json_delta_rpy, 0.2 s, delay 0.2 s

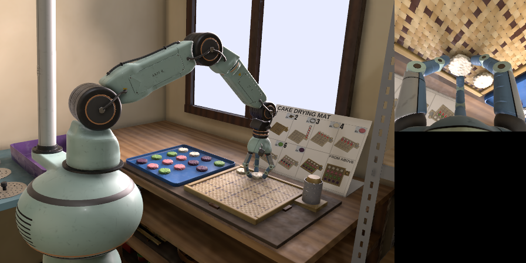R 588 -128 846, -1 1 -100, -18 98 1, 46, tips 0 -31 147, 26 15 146, -27 16 147. Base. Camera -440 -858 1349, 67 70 -26, 73 -69 2

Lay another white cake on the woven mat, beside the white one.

{"arm": {"position": {"x": -0.4, "y": 1.1, "z": -0.5}, "grip": 0.31, "thumb": {"thumb_x": 0.0, "thumb_y": -8.0, "thumb_z": 2.0}, "index": {"index_x": 9.3, "index_y": 6.1, "index_z": 2.2}, "middle": {"middle_x": -9.9, "middle_y": 5.1, "middle_z": 2.9}}}
